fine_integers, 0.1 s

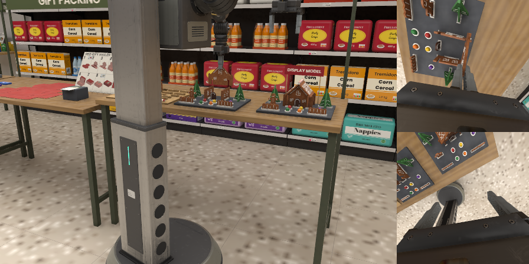R 423 -341 1245, 0 0 -100, 0 -100 0, 110. L 591 117 1039, 0 0 -100, 97 26 0, 5. Base. Camera -988 -1056 1285, 73 62 -31, 65 -76 0
42260,-34143,124539,31413,-12,-5,11000,59058,11699,103856,19080,24903,-17,509,0,0,0

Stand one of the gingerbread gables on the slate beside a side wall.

42236,-34166,124535,31414,-14,-1,11000,59075,11684,103339,19076,24897,2,0,7,1,-2
